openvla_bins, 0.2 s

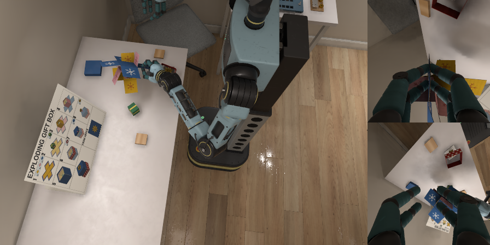R -147 -497 1252, -35 57 75, 68 70 -21, 30, tips 18 -23 131, 19 23 131, -19 24 131, -19 -23 131. L -174 -261 1293, -55 -44 71, -21 90 39, 0, tips 19 5 130, 19 -4 130, -19 -5 129, -19 6 130. Base. Camera 2118, 2 -37 -93

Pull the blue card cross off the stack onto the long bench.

124 133 123 122 140 139 69 128 128 128 128 128 128 128 128 128 128 128 128 126 132 127 112 113 137 0 128 128 128 128 128 128 128 128 128 128 128 128 128 128 128
